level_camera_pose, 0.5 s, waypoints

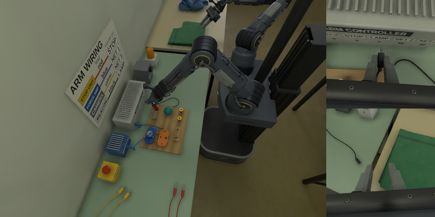R 214 778 1159, -69 71 -15, -21 0 98, 30. L -168 912 618, -55 82 14, 25 0 97, 12. Base. Camera 982, -7 85 52, 100 8 0
R554695540431571485479500598030 L458728405445582514525500597012 B500500500

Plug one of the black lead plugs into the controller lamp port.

L455733404444582513524500597000
